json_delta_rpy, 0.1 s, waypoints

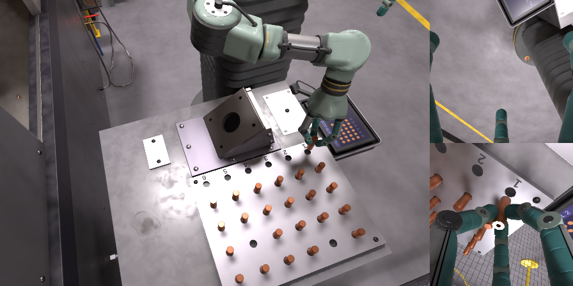R 592 -43 74, 28 -17 -95, 2 99 -17, 10, tips 0 -13 146, 11 7 146, -11 7 147. L 452 203 321, 0 0 -100, 0 -100 0, 142, tips 0 82 147, 71 -41 147, -71 -41 147. Camera 862 -403 705, -48 15 -87, 32 95 -1

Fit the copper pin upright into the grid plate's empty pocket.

{"right": {"position": {"x": 0.5, "y": -2.0, "z": -0.6}, "rotation": {"roll": 0.1, "pitch": 0.0, "yaw": 0.0}, "grip": 0.00, "thumb": {"thumb_x": 0.0, "thumb_y": 16.2, "thumb_z": -9.1}, "index": {"index_x": -22.8, "index_y": -12.2, "index_z": -16.0}, "middle": {"middle_x": 23.2, "middle_y": -14.7, "middle_z": -17.0}}, "left": {"position": {"x": -1.1, "y": -0.8, "z": 1.5}, "rotation": {"roll": 0.1, "pitch": -0.1, "yaw": 0.0}}}
